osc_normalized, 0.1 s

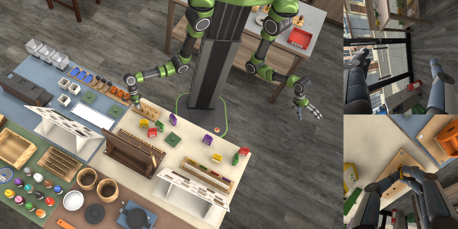R 294 -548 850, -4 13 -99, -96 -29 0, 0, tips 0 -7 144, 12 10 147, -12 3 145. L 443 522 1060, 67 56 -50, -38 -32 -87, 126, tips 0 75 145, 12 -74 147, -12 -74 147. Base. Camera 1331 -444 2602, -49 6 -87, -1 100 8

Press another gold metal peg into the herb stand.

[0.046, -0.016, 0.084, -0.042, -0.049, 0.017, 1.00, 0.000, 0.000, 0.000, 0.000, 0.000, 0.000, 0.000, 0.000, 0.000, 0.000, 0.000, 0.000, 0.000, 0.000, 0.000, -1.00, 0.000, 0.000, 0.000, 0.000, 0.000, 0.000, 0.000, 0.000, 0.000, 0.000, 0.000, 0.000]
